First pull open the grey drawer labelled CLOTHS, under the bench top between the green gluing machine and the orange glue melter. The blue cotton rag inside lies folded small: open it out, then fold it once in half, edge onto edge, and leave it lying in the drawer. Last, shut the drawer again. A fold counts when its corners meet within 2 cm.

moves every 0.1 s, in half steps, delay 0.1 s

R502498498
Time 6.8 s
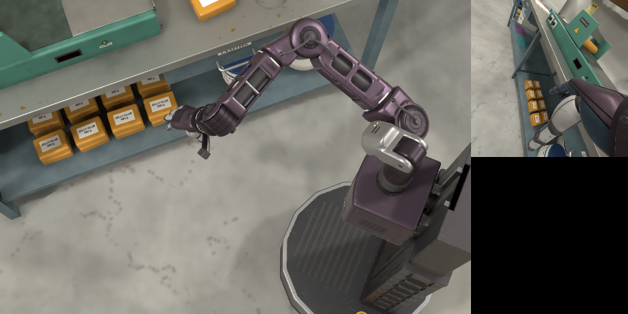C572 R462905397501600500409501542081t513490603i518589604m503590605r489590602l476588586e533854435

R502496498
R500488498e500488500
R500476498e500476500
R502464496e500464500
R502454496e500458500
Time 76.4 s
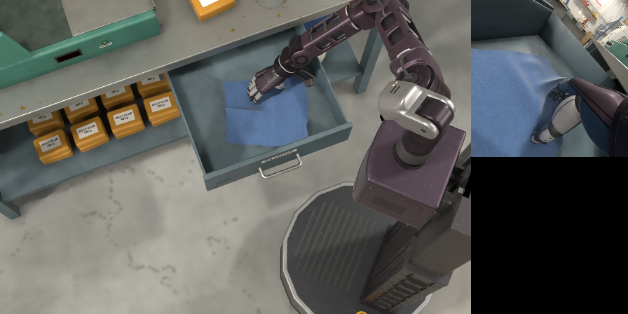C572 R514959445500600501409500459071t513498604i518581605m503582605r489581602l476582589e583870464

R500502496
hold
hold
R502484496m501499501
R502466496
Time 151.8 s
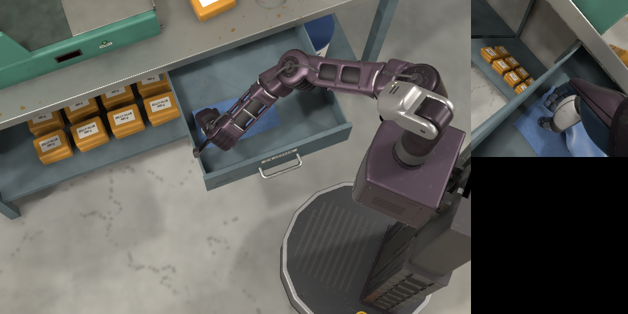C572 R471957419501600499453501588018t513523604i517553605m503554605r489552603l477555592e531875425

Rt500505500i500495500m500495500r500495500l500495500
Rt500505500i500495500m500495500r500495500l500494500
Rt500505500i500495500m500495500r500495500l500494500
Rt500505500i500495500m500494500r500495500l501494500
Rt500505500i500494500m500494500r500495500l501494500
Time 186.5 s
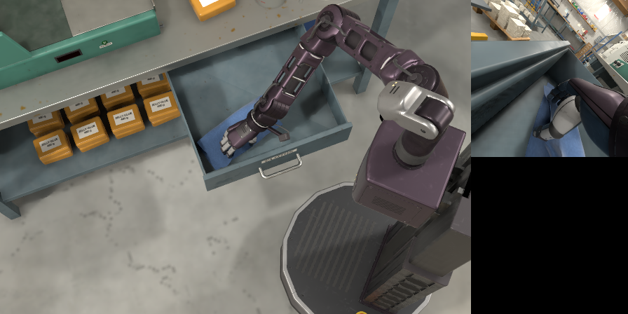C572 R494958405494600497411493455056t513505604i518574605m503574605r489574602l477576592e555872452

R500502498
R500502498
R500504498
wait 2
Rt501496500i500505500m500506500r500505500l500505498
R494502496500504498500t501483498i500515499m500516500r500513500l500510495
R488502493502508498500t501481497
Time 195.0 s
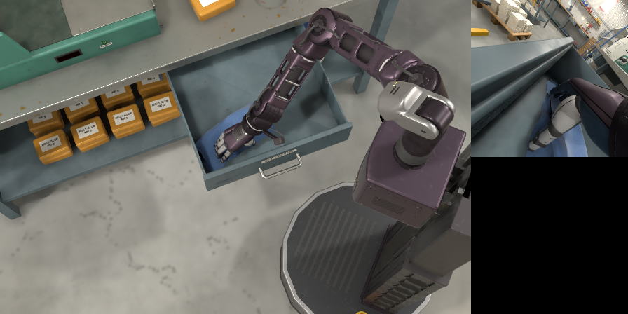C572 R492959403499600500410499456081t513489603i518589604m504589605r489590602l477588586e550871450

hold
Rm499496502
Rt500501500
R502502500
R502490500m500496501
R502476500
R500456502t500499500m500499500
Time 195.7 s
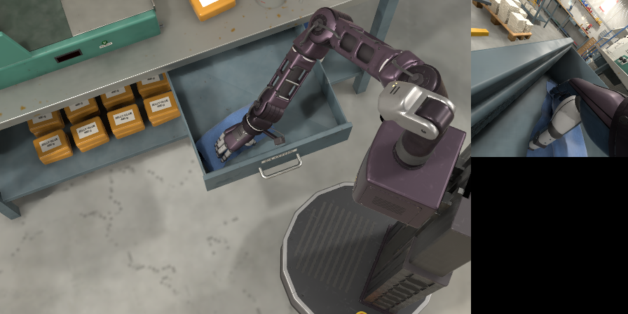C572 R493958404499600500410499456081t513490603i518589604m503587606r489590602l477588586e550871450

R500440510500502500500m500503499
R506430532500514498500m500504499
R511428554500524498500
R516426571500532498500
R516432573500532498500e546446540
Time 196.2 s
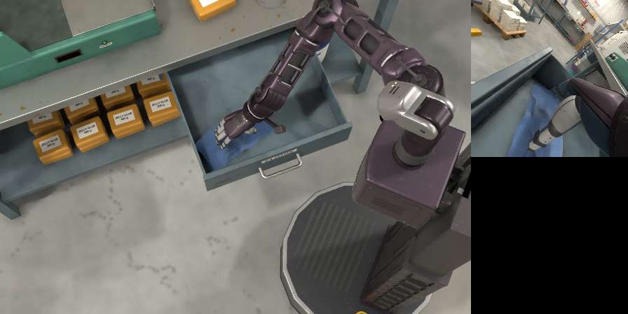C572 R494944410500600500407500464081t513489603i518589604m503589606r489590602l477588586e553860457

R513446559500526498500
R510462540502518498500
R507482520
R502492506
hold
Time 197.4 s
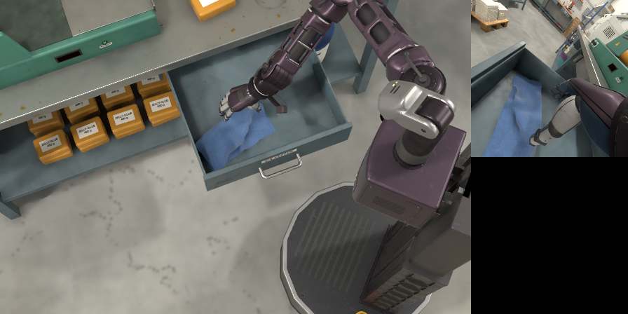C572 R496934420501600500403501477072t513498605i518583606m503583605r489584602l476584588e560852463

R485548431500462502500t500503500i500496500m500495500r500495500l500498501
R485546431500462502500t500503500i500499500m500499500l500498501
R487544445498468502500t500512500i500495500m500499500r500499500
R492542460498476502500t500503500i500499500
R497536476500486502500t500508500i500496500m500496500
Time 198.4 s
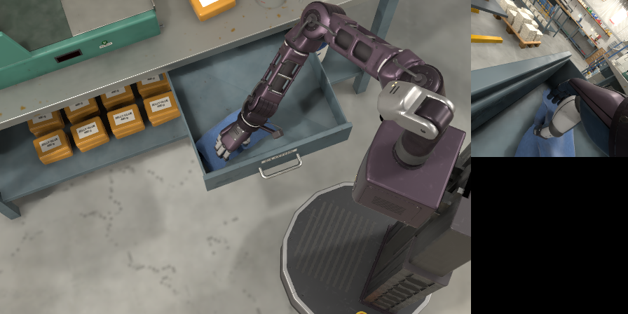C572 R491953402499600500417499444053t513507605i518573606m503573605r489574602l477576591e545864450

R500520500
R502514498
hold
R500502498
hold
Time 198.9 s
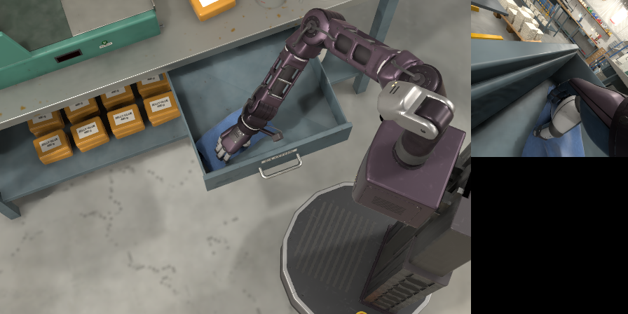C572 R491958402499600500417499444055t513506605i518573606m503573605r489574602l477576591e546868448

hold
Rm501500500
hold
Rm501501500
R502502498
Rm500501500
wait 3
R500504498
Rt500499499
hold
Rm499500500
R502504498
hold
hold
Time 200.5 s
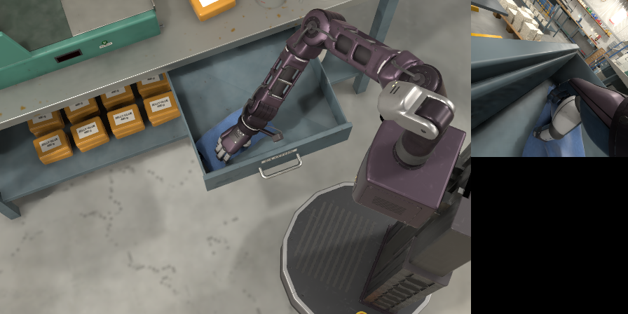C572 R491959402499600499417499444056t513505604i517574606m503573605r489574602l477576591e546869448

Rt500500501
hold
Rt500501501i501500499m500501501
hold
Rt500496500i501504500m501505501r500504500l500503499
Rt500482498i500513500m501519500r500516500l500511495
Rt500480496i499513500m501522499
R502506500498500500500t501482495m500521498l500509496
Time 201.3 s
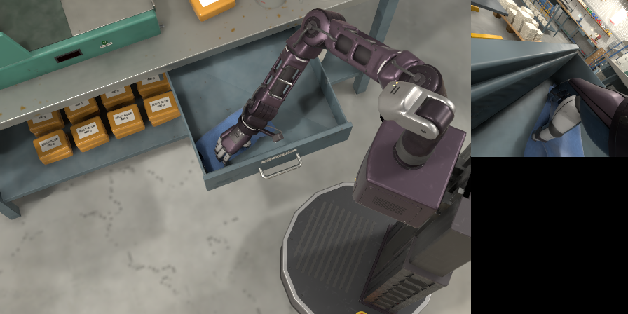C572 R491958402499600500417499444065t512501605i518579605m503578606r489579603l476579590e546868448

Rt501492497i500504499m500513498
Rt500502501
Rt500505502i500501499m500502499
R498502498t500505502i500501500m500499500
R498504498t500505502m500497500
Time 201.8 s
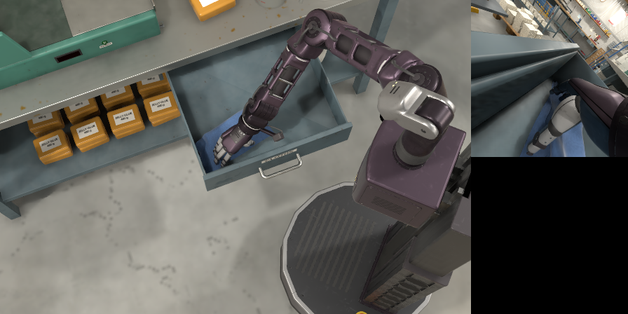C572 R492959402499600498417498444081t513485602i518589604m504599604r489590602l477586587e546869448

Rt500505502m500496501
Rt500506502i500499500m500494501
Rt500506502m499494501
Rt500506502m499493501
Rt500506502
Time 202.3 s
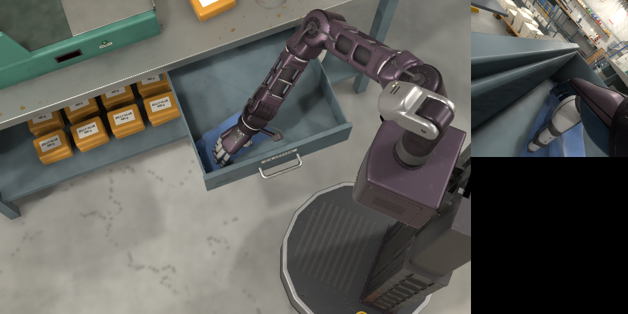C572 R491959402499600499417498444081t513488603i518589604m503594604r489590602l477587586e546869448

Rm500494501
Rt500506502m500495502
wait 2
Rm500496501
hold
R502498500m501496501
R500484500
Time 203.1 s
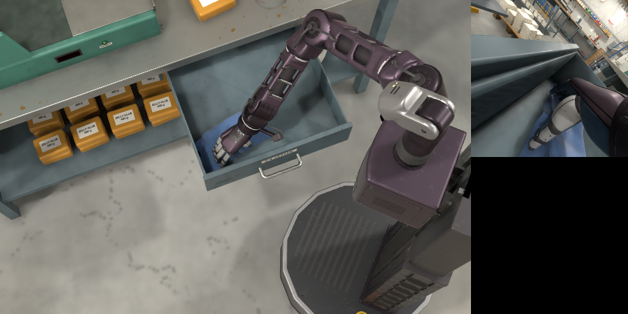C572 R491959402499600498417498444081t512490604i518589604m503590605r489590602l477587586e546869448

R500466502
R500446504t500498499m500501499
R503440514500506500500t500496499m500503499
R505440526502518500500
R508444540502530498500
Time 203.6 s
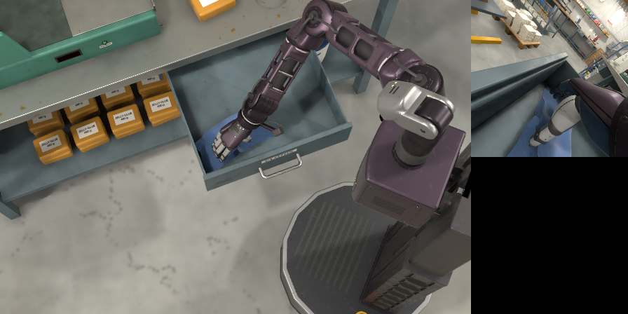C572 R491950403499600499417498445081t513492604i518589604m504587606r489590602l477587586e547862452

R509444552502534498500
R507446560500536498500
R507448560500536498500
R509456552502532498500
R508466538502524498500
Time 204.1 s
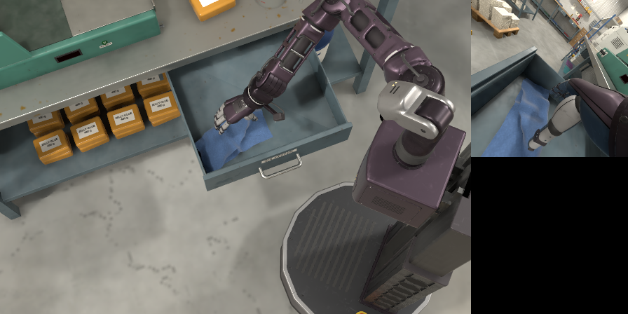C572 R493936417500600500404500470081t513490603i518589604m504589605r489590602l477587586e558855461

R505480520502514500500
R502490506e504490504
hold
R500500498
hold
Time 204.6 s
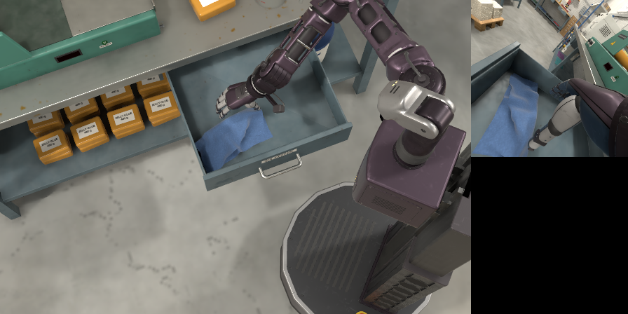C572 R494931422500600501402500482081t513490603i518589604m504589605r489590602l477587586e561852464

R502504498500502500500t500506501i500491502m500493500r500493500l500494503
R504522496500508500500t500511501i500483501m500488500r500488500l500490505
R504544494500516500500t500514501m500488500l500490505
R505568488500524502500t500512500i500489500m500488500r500489500l500493502
R505578484500528502500t500504500m500495500r500491500l500496501
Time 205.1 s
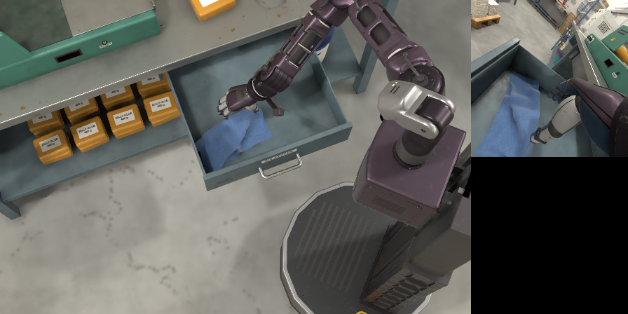C572 R495936422500600500401501487064t513500605i518574605m504579605r489580602l477578591e561857463

R503564488500520502500t500505500m500495500r500496500l500497500
R502542494t500504500i500498500m499500500r500496500
R502528498t500513500i500494500m500498500
R504526498t500504500i500498500e498512494
R502526498t501512499i500494500m500494500
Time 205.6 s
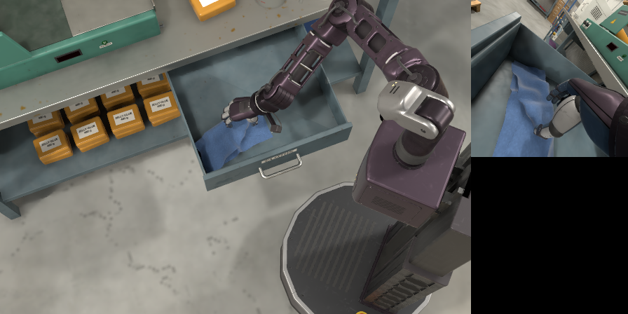C572 R495950420500600500400500500048t513509605i518569605m503573605r489571602l477573591e562869458

R502526498t500495500i500504500m500498500
R502526498
R502522498i500505500
R500518498m500501500
R500514498
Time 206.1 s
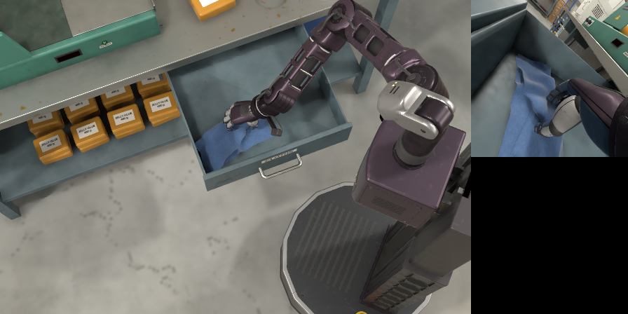C572 R496956420499600500400499500046t513511605i518569605m504569605r489570603l477573591e562873456

hold
hold
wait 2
R500500498r500501499
R500502498
R500504498
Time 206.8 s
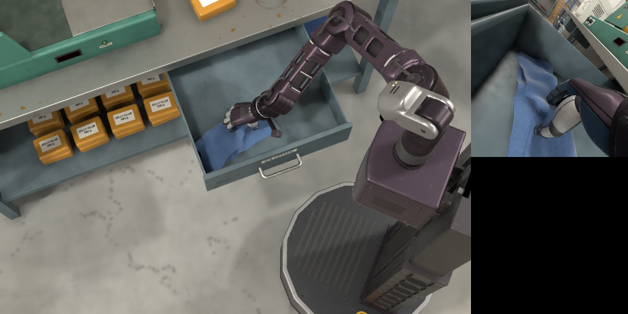C572 R496958420499600500400499500049t513509605i518570605m504570605r489570602l477573591e562874455

R500506498
hold
R502506498
Rr500500501
hold
Rr500499501
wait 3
Rt501501500
R500504500
hold
R502504502500502500500
R502506500
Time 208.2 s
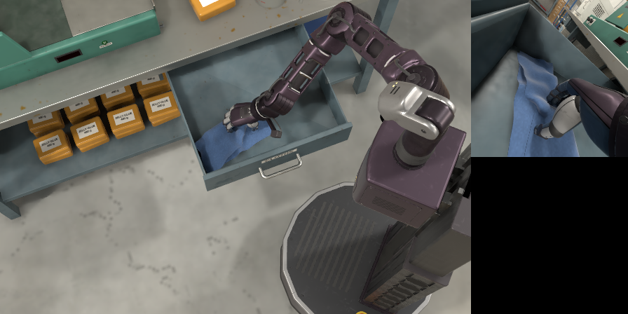C572 R495958420500600500400500500049t513508604i518570605m504570605r490570602l477573591e561875455

hold
Rr500500499
R500504500
Rt500501500
hold
Rr500500501
hold
Rt499501500
R502504500500498498500
Rm499500500
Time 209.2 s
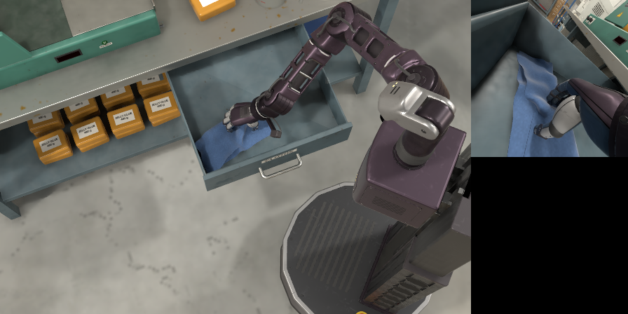C572 R496958420500600500400500501049t513508604i518570605m504570605r490570602l477573591e561875455

R500506498t499501500
hold
hold
Rm500501500r500501499
R502504500
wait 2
Ri500501500m500502500r500501501l500501500
R506504500t500487500i501514499m500515500r500510500l500511497
R516504499500502500500t500477497i501522497m501524499r500516501l500515494
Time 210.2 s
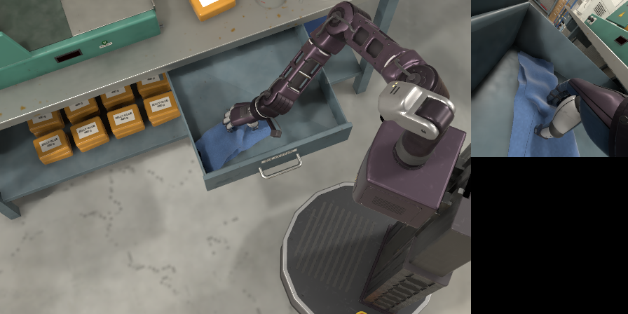C572 R496958420501600500400501500050t513509604i517571605m503571605r490572602l477573591e561874455

R520506499t500475496i501521497m501525498r500516500
R518506499t501480494i500508499m501520497r500512499
R510504498t501489495i499499501m501513498r500509498
Rt500498499m500506499r500506499
R502502498t500506503m500494502
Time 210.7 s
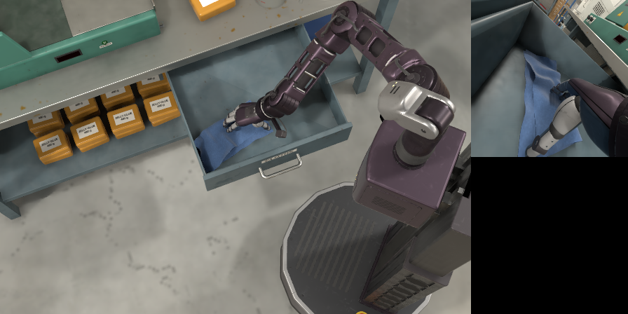C572 R499959420500600500400500501081t513480599i518591603m504601603r490593601l477585587e564875456

R502504498500500500500t501508504i500498501m499489502r500498501
Rt500507503m499489502r500496501
Ri500498501m499490502r500495501
Rt499504501m500491502
R502506500m500491501r500498500
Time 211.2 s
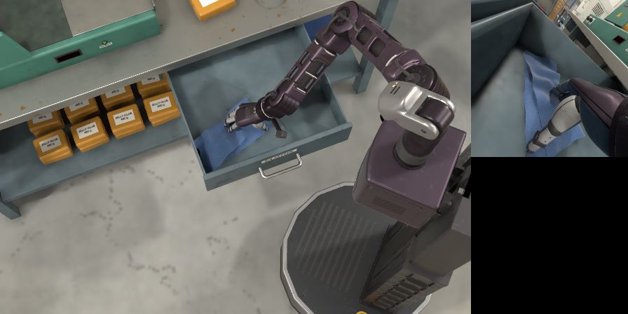C572 R499959420500600500400500501081t513487602i517589604m503594604r490591602l477585587e564875456

Rt500503501m500492501
Rm500492502
Rt500503501
Rm500493502
Ri501501500r499501500
Ri500501500r499502500
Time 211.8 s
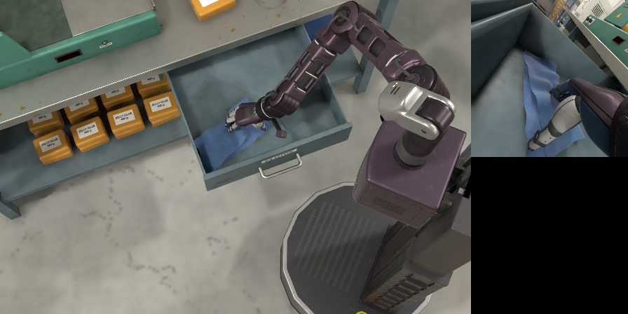C572 R499959420499600500400499501081t513490603i517588605m503590605r490588602l477586587e564875456

hold
Rr500502500
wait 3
Rm500494502
R506506500t500502500
R512506505r501500500
R516506509
R519506511t500501500m499494501
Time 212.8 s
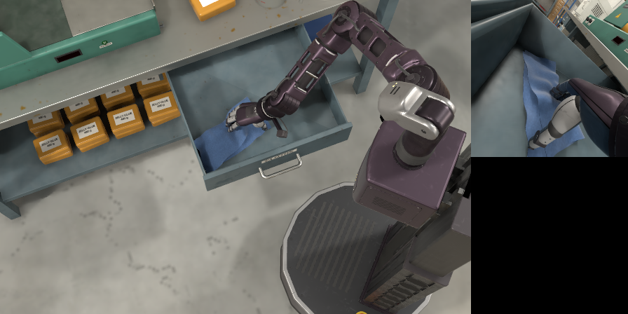C572 R499959420499600500400499501081t513491603i518589604m504590606r489591602l477587586e565875456

R521506511
R521506511t500501500
R518504509
Rt500501500
hold
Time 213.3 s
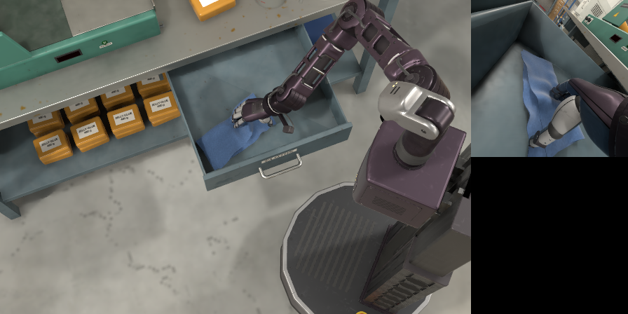C572 R504959424499600500400499501081t513493603i518589604m503588606r490591602l477587586e569875458

Rt500497500m500496501
hold
Rt500497500m500497501
hold
hold
R502490498m500497501
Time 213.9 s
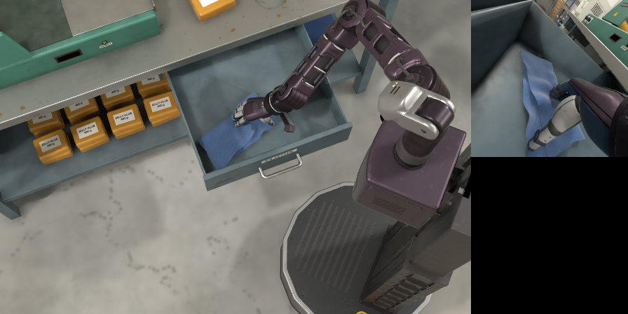C572 R504959424499600500400499501081t513489603i518589604m503588606r490591602l477587586e570874458

R502474498m500498501
R498450498
R496430498500496498500m500503499
R486408501500484498500m500503499e491428528
R478398505500474498500e483410529
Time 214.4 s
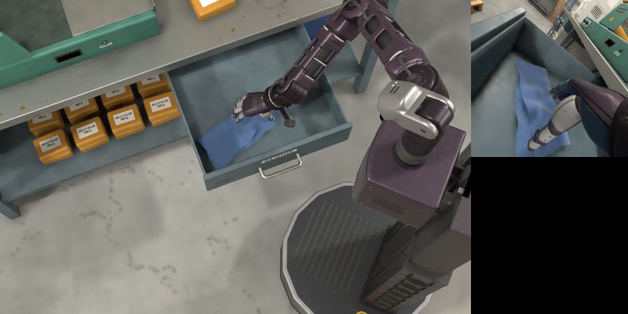C572 R504948424500600500400500499081t513489603i517589604m503588606r490591602l477587586e570869461

R476408505500474498500
R484436505500480498500
R492464502500488498500
hold
hold
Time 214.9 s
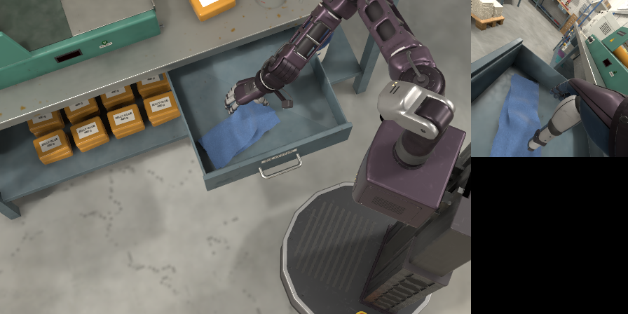C572 R500931425502600500402502482081t513489603i517589604m503589606r490591602l477587586e567852466

hold
R500502502498508498500t500505501i500493501m500495499r500494500l500495503
R500506506498518496500t500512501i500486501m500489500r500488500l500490505
R500510510498528494500t500512501i500486501m500489500l500490505
R503512512498534492500t500513500i500489500m500488500r499489500l500489503
R503512514498538492500t500512500i500489500m500488500r499489500l500489501
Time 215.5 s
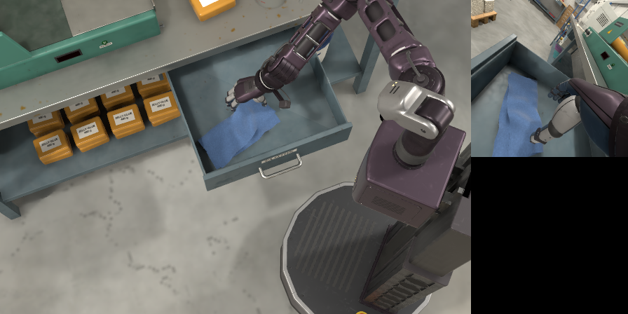C572 R500932426504600499401504490071t513497605i517579606m503582605r490582602l477580590e567854466

R503510514498540492500t500512500i500489500m500488500r500489500l500494500
R503510514498540492500t500504500i500499500m500499500l500498500
R503512514498540490500t501516498i500494499m500497499r500493500l500497500e490508495
R503512514498538490500t500503500i500498500m500495500e488506495
R503510514498538492500t499502500m500495500e490506495
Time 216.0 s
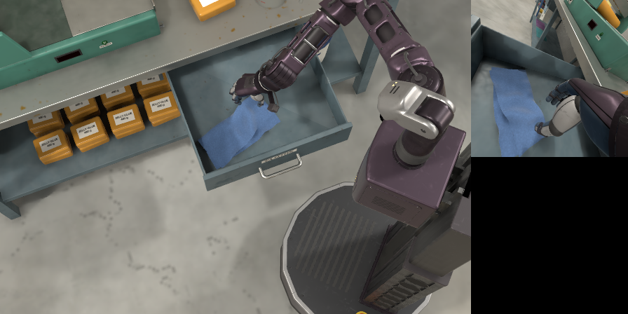C572 R501935431510599493404512527042t513513604i517567605m503570605r490567602l477569592e567857465

R503510512498540492500t499498500m500498500
R503510514498540490500t499498500m500499500
R503512516498540490500t500499500m500499500
R501512516498538492500
R503514514498538492500
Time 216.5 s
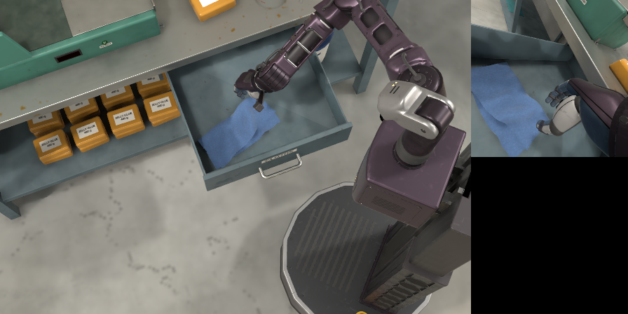C572 R502938435515598486420520557035t512516604i517563606m503564605r489564602l477566592e564860463

R503514512498538492500
R502520510498528494500
R502528504498518496500
R502534500
R504534494e492514490
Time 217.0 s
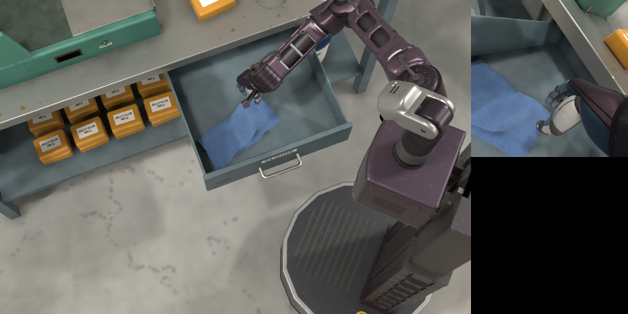C572 R502943438516597479439526575035t512515604i517563606m503564605r489564602l477566592e562863461

R507526490
R509514488
R513510485
R513510483
R513510483
